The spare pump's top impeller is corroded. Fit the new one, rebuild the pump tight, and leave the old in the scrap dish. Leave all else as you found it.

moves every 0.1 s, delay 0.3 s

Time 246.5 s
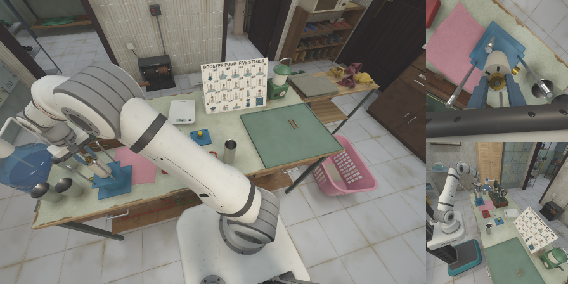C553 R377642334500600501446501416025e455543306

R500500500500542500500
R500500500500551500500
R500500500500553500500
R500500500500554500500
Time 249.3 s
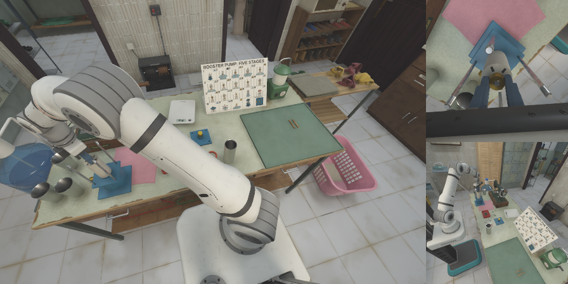C553 R378643336499600500579501439024e455543306

R501499501500550500500
R501499501500532500500
R501499501500512500515
R501499500500502500512
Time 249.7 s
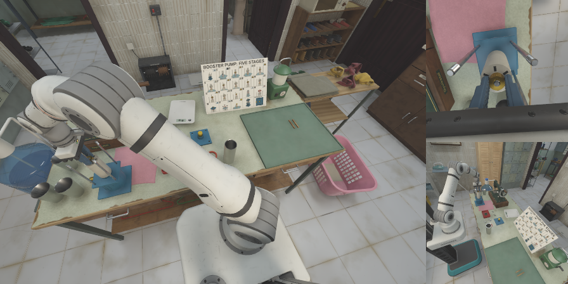C553 R378643335499600501513501401024e455543306

hold
hold
hold
R500500500
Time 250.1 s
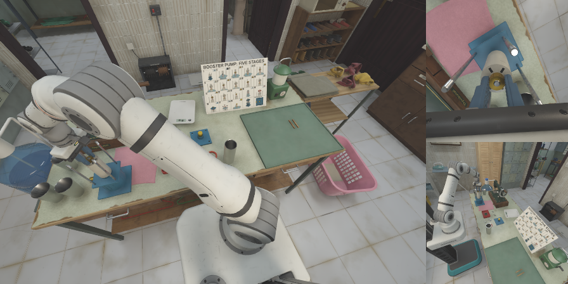C553 R378643334499600501484501401026e455543306

R500500500500498500500
R500500500500492500500
R500500500500483500500
R500500500500467500500
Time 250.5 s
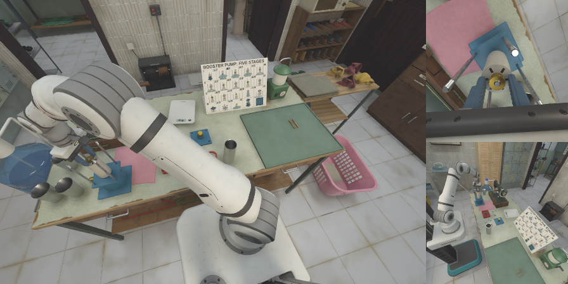C553 R378643334499600501484501401036e455543306

R500500500500452500500
R500500500500445500500
R500500500500444500500
R501500500500444500500
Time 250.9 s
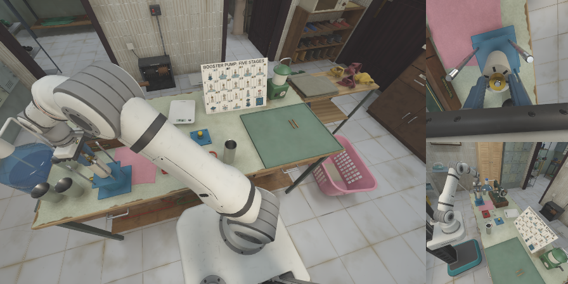C553 R378643335499600501530501405036e455543306

R501500500500445500500
R500499500500445500500
R499499500500444500500
R500500500500444500500
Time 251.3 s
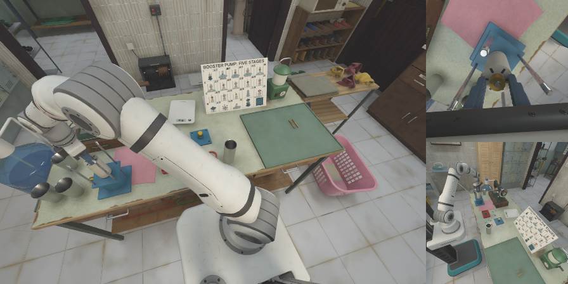C553 R378643336499600500585501447036e455543306

R500500500500444500500
R500499500500444500500
R500500500500444500500
R500500500500444500500
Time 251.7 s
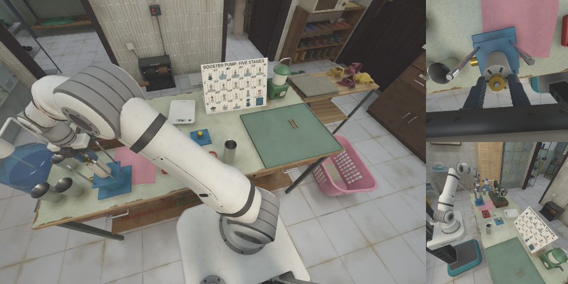C553 R377643337499600499597501526036e455543306

R501500499500444500500
R500500499500444500500
R500500500500444500500
R500499500500444500500
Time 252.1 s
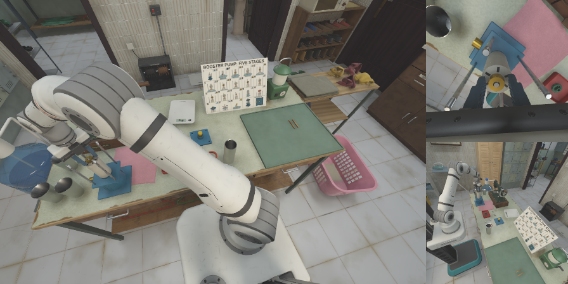C553 R376643337500600499547501588036e455544306

R500499500500445500500
R500499500500445500500
R500500500500444500500
R500500500500444500500
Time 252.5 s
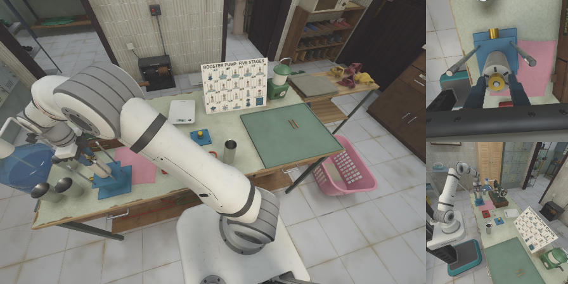C553 R375643336501600499468501595036e455544306

R500500500500444501500
R500500500500444501500
R500500500500444500500
R500500500500444500500
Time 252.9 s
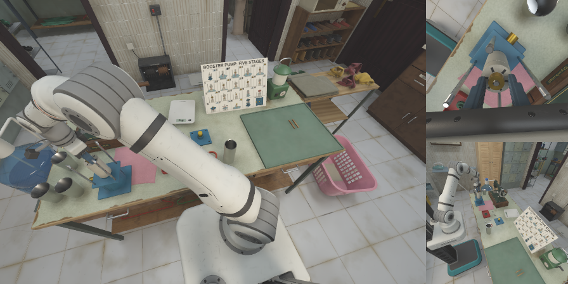C553 R375643335501600500409501542036e454544306

R500500500500444500500
R501500500500445500500
R500500500500448500500
R500500500500467500500
